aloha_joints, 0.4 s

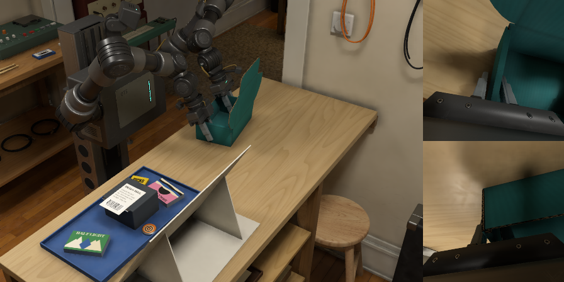R joints 141 4 -116 113 -53 13 8, 504 -18 880, 43 9 -90, -20 98 0, 24. L joints 147 21 -120 133 -63 12 27, 459 188 880, 43 9 -90, 20 -98 0, 25. Torso joints 456. Base. Camera 1380 -1245 1879, -48 67 -56, 82 57 -1
[2.569, 0.367, -2.090, 2.323, -1.095, 0.206, 0.468, 0.23, 2.466, 0.062, -2.033, 1.964, -0.919, 0.232, 0.142, 0.22, 0.456, 0.000, 0.000, 0.000]

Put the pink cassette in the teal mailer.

[2.571, 0.361, -2.103, 2.326, -1.082, 0.197, 0.472, 0.23, 2.467, 0.058, -2.043, 1.967, -0.907, 0.227, 0.146, 0.22, 0.486, 0.000, 0.000, 0.000]
